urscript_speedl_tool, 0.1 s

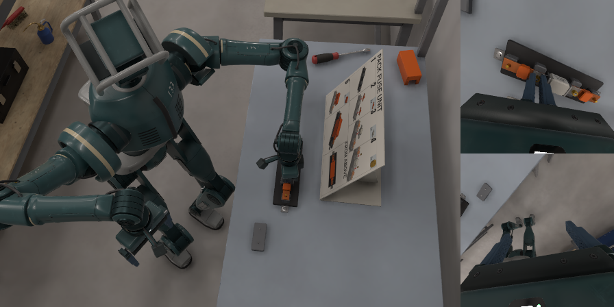R -276 1059 385, 0 100 0, -62 0 -78, 110. L 78 1340 694, 0 100 0, -4 0 100, 9. Base. Camera 1392, -7 86 51, 100 8 0

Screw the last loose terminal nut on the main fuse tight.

speedl(in_tool([0.000, 0.000, 0.000, 0.00, 0.00, 0.00]), a=5) # right
rq_move(0) # right
speedl(in_tool([0.000, 0.000, 0.000, 0.02, 0.01, 2.23]), a=5) # left
rq_move(255) # left
set_base([0.000, 0.000, 0.00])
